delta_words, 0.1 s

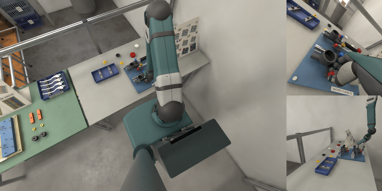R 27 850 478, 3 99 -16, -17 16 97, 8, tips 15 35 124, 24 59 125, 6 58 124. Base. Head -25 68. Camera 934, 0 93 37, 100 0 0

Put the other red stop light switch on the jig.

R down 1 near 1 tipaway 0 close 8t501506498i499495499m500497499 B500500500
